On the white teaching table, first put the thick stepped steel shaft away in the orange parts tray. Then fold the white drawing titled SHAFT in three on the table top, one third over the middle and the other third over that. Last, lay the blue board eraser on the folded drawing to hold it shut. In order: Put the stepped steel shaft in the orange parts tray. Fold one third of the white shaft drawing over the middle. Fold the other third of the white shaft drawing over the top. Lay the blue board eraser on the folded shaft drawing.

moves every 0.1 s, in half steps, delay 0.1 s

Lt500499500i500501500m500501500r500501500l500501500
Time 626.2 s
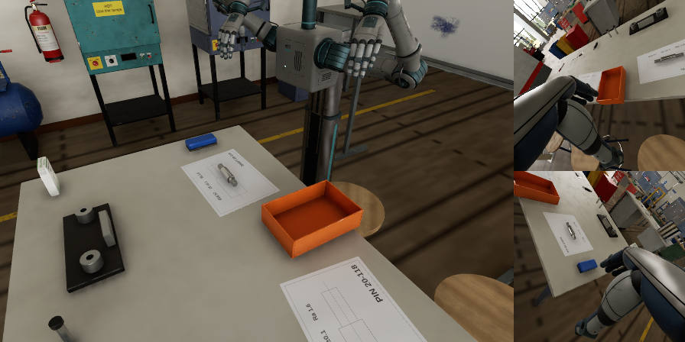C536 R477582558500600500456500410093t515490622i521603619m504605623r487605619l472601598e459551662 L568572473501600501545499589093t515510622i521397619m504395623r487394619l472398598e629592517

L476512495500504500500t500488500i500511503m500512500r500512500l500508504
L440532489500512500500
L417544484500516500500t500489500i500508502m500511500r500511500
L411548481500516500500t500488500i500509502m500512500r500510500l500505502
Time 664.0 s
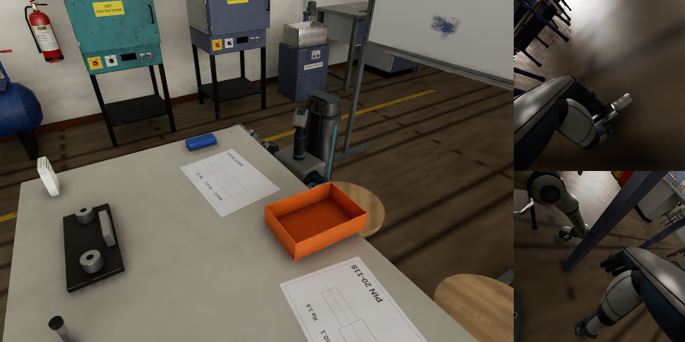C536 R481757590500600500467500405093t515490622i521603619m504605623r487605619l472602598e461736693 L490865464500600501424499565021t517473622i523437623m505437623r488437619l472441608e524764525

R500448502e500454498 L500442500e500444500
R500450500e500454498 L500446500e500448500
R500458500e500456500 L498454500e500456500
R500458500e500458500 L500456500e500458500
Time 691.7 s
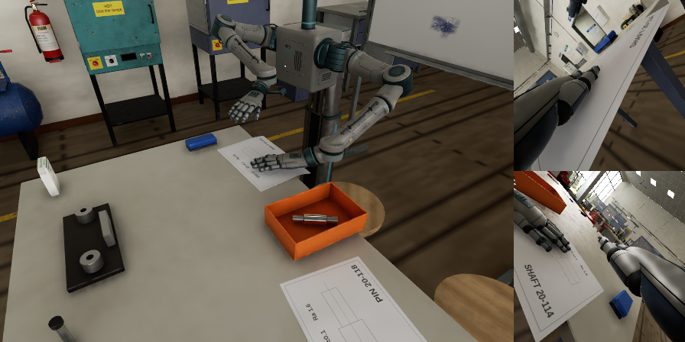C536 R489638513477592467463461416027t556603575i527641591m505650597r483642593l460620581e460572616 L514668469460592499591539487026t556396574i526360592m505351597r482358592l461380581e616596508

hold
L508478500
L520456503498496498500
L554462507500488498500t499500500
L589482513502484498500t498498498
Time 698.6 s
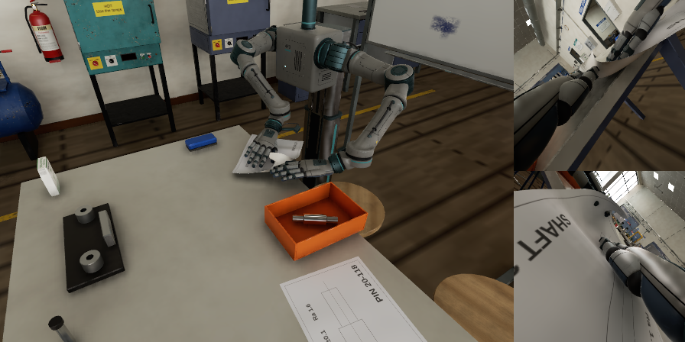C536 R502665487475593474471467410027t555604574i527641591m504650597r483642593l460620581e481593592 L529662450459591498591541496026t555396574i526360592m505351597r482358592l461380581e618596509

L535498530502486496500
Rt504496503 L540496532504484494500
L542496532504484494500
L540498532504484496500
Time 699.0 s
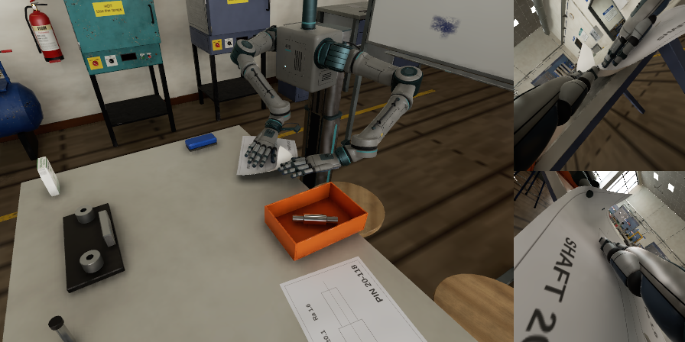C536 R503665487475593474471467410027t555604574i527641591m505650597r483642593l460620581e481593592 L537661456462593496592538507026t556396574i526360592m505351597r482358592l461380581e628600518

Rt505496503 L538498532502484496500
Rt504497503 L540500532502486498500
L542502532502490500500
Rt502497504 L542504532500490500500
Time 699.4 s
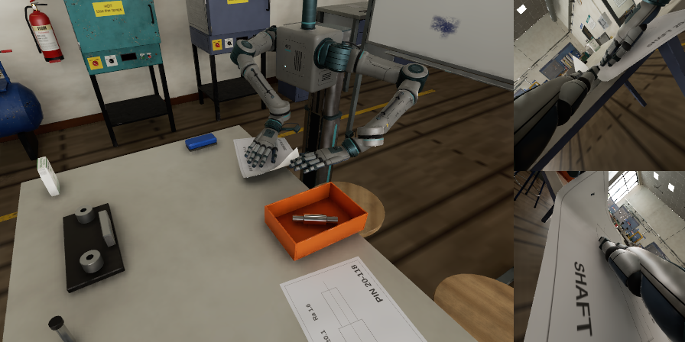C536 R503665487475593474471467410028t556603574i527641591m505650597r483642593l460620581e481593592 L546661463465593493591536519026t556396574i526360592m505351597r482358592l461380581e639601529

L533502524500492500500
Rt501497504 L515502511
Rt500498504
Rt499498504
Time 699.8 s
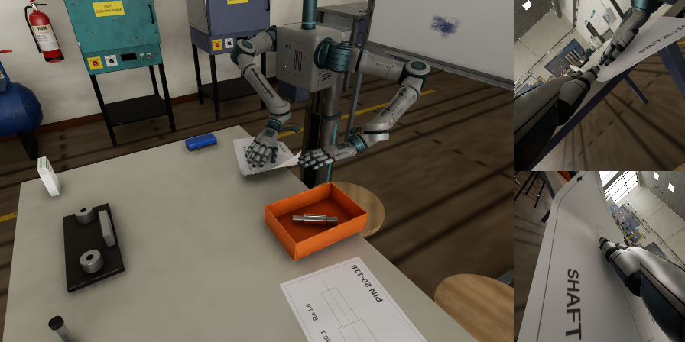C536 R503665487475593474471467410027t555603574i527641591m505650597r483642593l460620581e482593592 L552661468465593491590536523026t556396574i526360592m505351597r482358592l461380581e644601538

Rt498498504
Rt498498504
hold
hold
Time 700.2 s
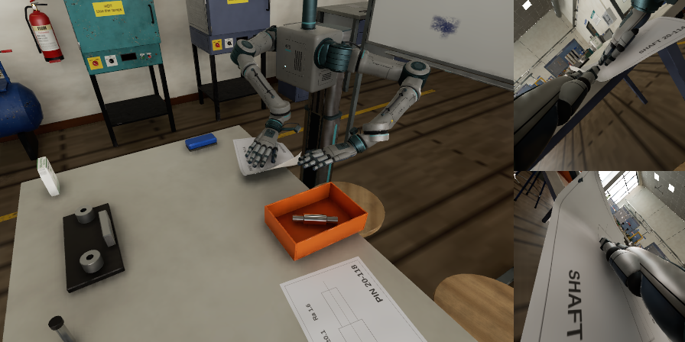C536 R503665487475593474472467410027t554604574i527641591m505650597r483642593l460620581e482593592 L552661468465593491590536522026t556396574i526360592m505351597r482358592l461380581e644601537

Rt498499504
R498508500504500498500t497499504 L506512502500502498500
R500510500504500494500t495499504 L518528509500506498500
R500512502504500492500t498498503 L524542509502510498500
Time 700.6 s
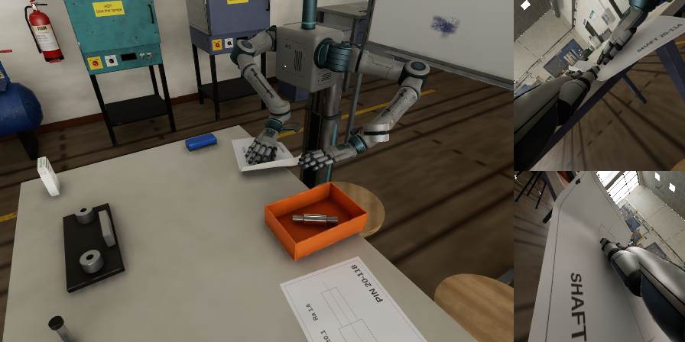C536 R503665487476593474472467410026t552605575i527641591m505650597r483642593l460620581e481593592 L553663468465593492591536521026t556396574i526359591m505351597r482358592l461380581e644602538

R500512502504500490500t499498503 L520550505502510498500i501501501
R498512500504500492500 L512552499500510498500
R498512500t500498502 L504552492500510498500
R496512500506496498500i500498502m500498502 L501542490500508498500
